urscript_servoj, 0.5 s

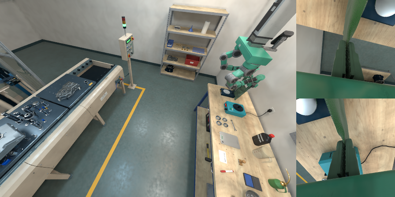R joints -27 -44 67 88 123 144 60, 314 -74 246, 1 0 -100, 100 0 1, 4. L joints -16 -50 68 93 124 143 49, 316 147 246, 0 0 -100, -100 0 0, 4. Torso joints 555. Base. Camera -809 -1579 1299, -18 61 -78, 95 32 3
servoj([-0.4798, -0.7642, 1.1767, 1.5275, 2.1386, 2.5163, 1.0493]) # right
rq_move(245) # right
servoj([-0.2724, -0.8697, 1.1812, 1.6181, 2.1626, 2.4956, 0.8628]) # left
rq_move(245) # left
set_torso([0.555])
set_base([0.000, 0.000, 0.0000])

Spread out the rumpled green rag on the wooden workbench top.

servoj([-0.4791, -0.7634, 1.1760, 1.5272, 2.1393, 2.5155, 1.0502]) # right
rq_move(255) # right
servoj([-0.2731, -0.8705, 1.1812, 1.6191, 2.1623, 2.4951, 0.8626]) # left
rq_move(255) # left
